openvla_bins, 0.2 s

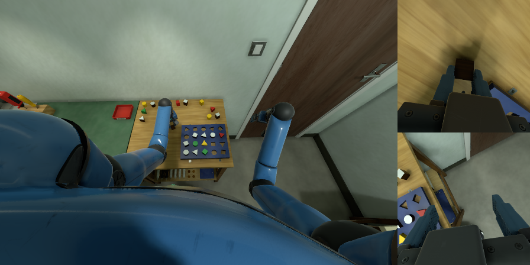R 349 -60 733, 11 8 99, 97 22 -13, 94. L -195 -54 968, 0 49 87, 86 -44 25, 32. Base. Camera 1636, 0 -50 -87

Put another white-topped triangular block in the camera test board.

128 128 128 128 128 128 255 127 125 118 133 137 123 0 128 128 128
